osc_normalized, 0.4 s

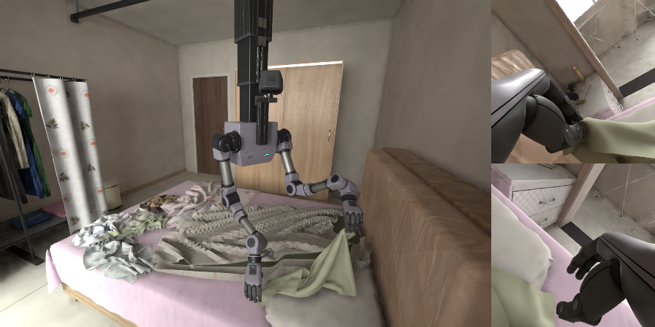R 440 -260 556, 7 8 -99, 73 -69 0, 43, tips 15 18 125, 23 76 126, 5 76 125, -13 76 122, -34 77 109. L 613 113 852, 24 -25 -94, -64 69 -35, 0, tips 15 -36 123, 21 -49 125, 5 -46 125, -11 -47 122, -28 -49 109. Base. Camera 1034 -746 1380, -80 55 -25, 56 83 1

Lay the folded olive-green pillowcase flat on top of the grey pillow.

[0.019, 0.020, -0.199, -0.033, 0.055, -0.105, 0.10, 0.000, 0.000, 0.000, 0.000, 0.000, 0.000, 0.000, 0.000, 0.000, 0.000, 0.000, 0.000, 0.000, 0.000, 0.000, 0.000, 0.000, 0.000, 0.000, 0.000, 0.000, 1.00, 0.000, 0.000, 0.000, 0.000, 0.000, 0.000, 0.000, 0.000, 0.000, 0.000, 0.000, 0.000, 0.000, 0.000, 0.000, 0.000, 0.000, 0.000]
